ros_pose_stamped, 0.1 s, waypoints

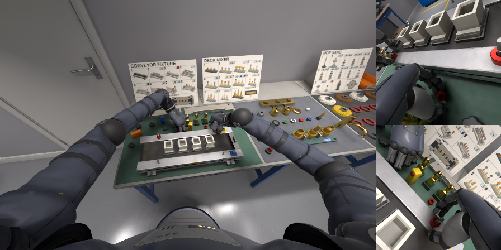R 538 -145 74, 3 -1 -100, 92 39 2, 31, tips 15 23 124, 23 68 125, 6 69 126, -10 41 62, -22 39 57. L 576 58 15, 0 0 -100, 61 79 0, 21, tips 15 -29 124, 24 -66 126, 6 -64 125, -10 -40 66, -21 -39 60. Base. Head 0 50. Camera 126 -1 603, 64 0 -77, 0 -100 0
right_pose: {position: {x: 0.5380, y: -0.1454, z: 0.0742}, orientation: {x: 0.552, y: 0.834, z: 0.004, w: 0.013}}
right_gripper: {position: 0.0309}
right_thumb: {thumb_x: 0.0149, thumb_y: 0.0227, thumb_z: 0.1244}
right_index: {index_x: 0.0234, index_y: 0.0678, index_z: 0.1252}
right_middle: {middle_x: 0.0060, middle_y: 0.0693, middle_z: 0.1255}
right_ring: {ring_x: -0.0099, ring_y: 0.0405, ring_z: 0.0619}
right_little: {little_x: -0.0216, little_y: 0.0388, little_z: 0.0565}
left_pose: {position: {x: 0.5760, y: 0.0575, z: 0.0150}, orientation: {x: 0.320, y: 0.947, z: 0.000, w: 0.001}}
left_gripper: {position: 0.0211}
left_thumb: {thumb_x: 0.0147, thumb_y: -0.0288, thumb_z: 0.1241}
left_index: {index_x: 0.0239, index_y: -0.0657, index_z: 0.1259}
left_middle: {middle_x: 0.0062, middle_y: -0.0642, middle_z: 0.1251}
left_ring: {ring_x: -0.0100, ring_y: -0.0404, ring_z: 0.0659}
left_little: {little_x: -0.0212, little_y: -0.0394, little_z: 0.0595}
base: {forward: 0.0000, left: 0.0000, turn_left: 0.000}
head: {pan: 0.000, tilt: 0.874}

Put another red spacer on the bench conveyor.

right_pose: {position: {x: 0.5389, y: -0.1457, z: 0.0725}, orientation: {x: 0.552, y: 0.834, z: 0.003, w: 0.012}}
right_gripper: {position: 0.0313}
right_thumb: {thumb_x: 0.0146, thumb_y: 0.0237, thumb_z: 0.1244}
right_index: {index_x: 0.0235, index_y: 0.0712, index_z: 0.1259}
right_middle: {middle_x: 0.0059, middle_y: 0.0694, middle_z: 0.1255}
right_ring: {ring_x: -0.0098, ring_y: 0.0413, ring_z: 0.0640}
right_little: {little_x: -0.0210, little_y: 0.0389, little_z: 0.0593}
left_pose: {position: {x: 0.5774, y: 0.0590, z: 0.0140}, orientation: {x: 0.315, y: 0.949, z: 0.001, w: 0.001}}
left_gripper: {position: 0.0020}
left_thumb: {thumb_x: 0.0148, thumb_y: -0.0320, thumb_z: 0.1241}
left_index: {index_x: 0.0239, index_y: -0.0587, index_z: 0.1249}
left_middle: {middle_x: 0.0062, middle_y: -0.0591, middle_z: 0.1251}
left_ring: {ring_x: -0.0100, ring_y: -0.0404, ring_z: 0.0654}
left_little: {little_x: -0.0210, little_y: -0.0394, little_z: 0.0593}
head: {pan: -0.007, tilt: 0.872}
